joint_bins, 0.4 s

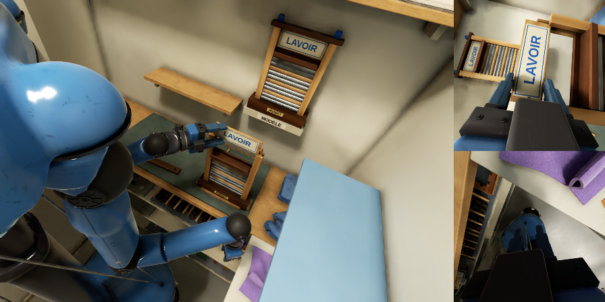R joints 35 -8 118 0 -110 0, 320 -385 901, 0 0 -100, -58 -82 0, 26. L joints -52 3 123 -42 -45 -57, 492 -137 1214, 92 -40 0, 0 -1 -100, 59. Torso joints 752. Base. Camera 39 -481 1696, 59 40 -70, 67 -73 15

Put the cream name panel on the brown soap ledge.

128 128 128 128 128 128 71 129 120 116 121 138 133 133 128 128 128 128
